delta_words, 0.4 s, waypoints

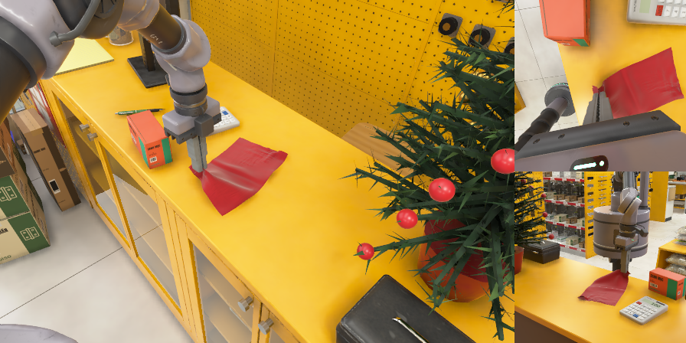R -109 532 600, 4 100 -2, 68 -2 73, 2. Camera 1580, 2 68 74, 100 -4 0

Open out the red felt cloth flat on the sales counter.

R left 19 down 27 away 12 tipaway 0 close 2
